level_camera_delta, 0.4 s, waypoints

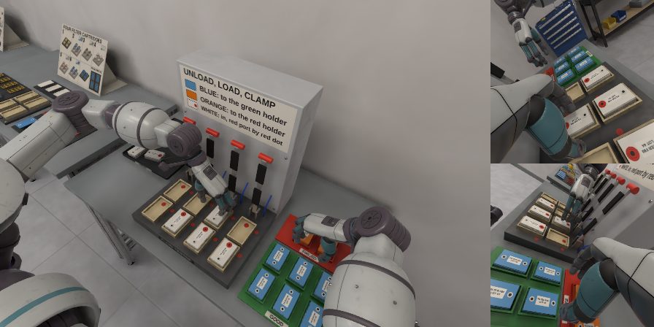R 235 700 362, 0 100 0, -66 0 75, 63, tips 21 16 153, 30 99 155, 5 100 155. L -72 729 525, 0 100 0, -84 0 54, 63, tips 22 -16 153, 30 -99 155, 6 -100 154. Base. Camera 795, 4 70 71, 100 -6 0

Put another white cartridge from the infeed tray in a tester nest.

R499499500500500500501t500499500i500500500m500500500 L376490575500498500501t500500500i500500500m500500500 B500500500
